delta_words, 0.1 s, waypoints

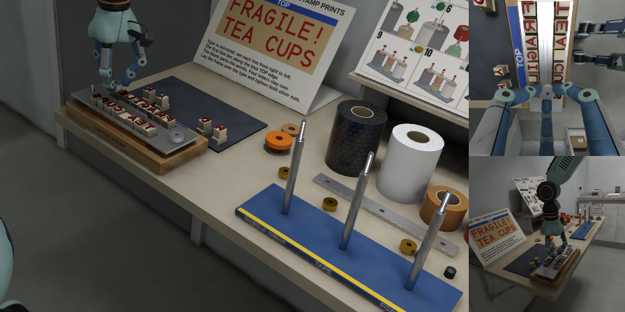R -181 487 951, 1 100 0, -94 1 -33, 21, tips 0 -18 146, 17 10 146, -15 9 146. Base. Camera 589, 6 56 83, 99 -11 0

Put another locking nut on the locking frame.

R left 54 down 15 away 49 ccw 28 tipleft 1 close 14t500508496i488493494m511495495 B499500500
